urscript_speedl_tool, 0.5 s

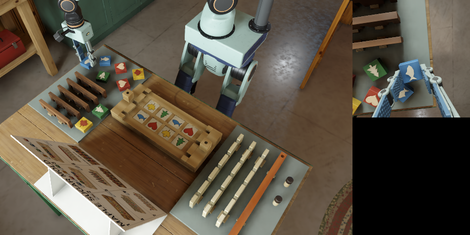R -365 939 946, 0 100 0, -87 0 49, 45. Base. Camera 999, 1 82 57, 100 -1 0

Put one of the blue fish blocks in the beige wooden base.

speedl(in_tool([0.051, -0.156, -0.089, 0.00, 0.00, 0.77]), a=5)
rq_move(186)
set_base([0.000, 0.000, 0.000])
